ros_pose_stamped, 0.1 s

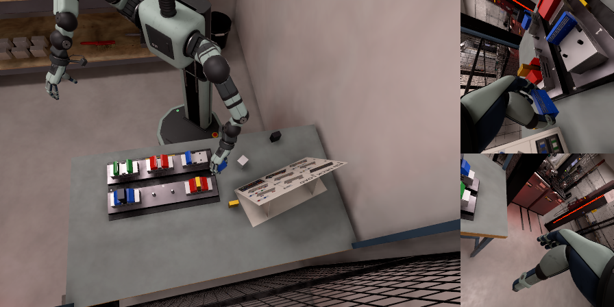R 539 -158 1178, 0 0 -100, 100 0 0, 81, tips 13 -10 103, 18 89 104, 3 90 105, -11 90 102. L 380 516 996, 8 32 -94, -97 24 0, 51, tips 12 -7 104, 18 -70 105, 3 -71 105, -11 -63 102. Base. Camera 778 733 2129, -38 -17 -91, -56 82 8
right_pose: {position: {x: 0.5394, y: -0.1578, z: 1.1780}, orientation: {x: -0.707, y: -0.707, z: 0.002, w: 0.000}}
right_gripper: {position: 0.0806}
right_thumb: {thumb_x: 0.0125, thumb_y: -0.0104, thumb_z: 0.1033}
right_index: {index_x: 0.0177, index_y: 0.0890, index_z: 0.1043}
right_middle: {middle_x: 0.0033, middle_y: 0.0896, middle_z: 0.1053}
right_ring: {ring_x: -0.0105, ring_y: 0.0899, ring_z: 0.1022}
left_pose: {position: {x: 0.3798, y: 0.5161, z: 0.9956}, orientation: {x: -0.608, y: 0.775, z: 0.103, w: 0.135}}
left_gripper: {position: 0.0506}
left_thumb: {thumb_x: 0.0123, thumb_y: -0.0071, thumb_z: 0.1045}
left_index: {index_x: 0.0180, index_y: -0.0700, index_z: 0.1052}
left_middle: {middle_x: 0.0034, middle_y: -0.0707, middle_z: 0.1055}
left_ring: {ring_x: -0.0107, ring_y: -0.0634, ring_z: 0.1022}
base: {forward: 0.0000, left: 0.0000, turn_left: 0.000}

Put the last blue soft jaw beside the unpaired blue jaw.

right_pose: {position: {x: 0.5391, y: -0.1583, z: 1.1781}, orientation: {x: -0.707, y: -0.707, z: 0.001, w: 0.001}}
left_pose: {position: {x: 0.3927, y: 0.5069, z: 0.9986}, orientation: {x: -0.672, y: 0.721, z: 0.114, w: 0.125}}
left_gripper: {position: 0.0350}
left_thumb: {thumb_x: 0.0163, thumb_y: -0.0487, thumb_z: 0.0920}
left_index: {index_x: 0.0169, index_y: -0.0451, index_z: 0.1002}
left_middle: {middle_x: 0.0034, middle_y: -0.0562, middle_z: 0.1025}
left_ring: {ring_x: -0.0107, ring_y: -0.0636, ring_z: 0.1022}
base: {forward: 0.0000, left: 0.0001, turn_left: 0.000}
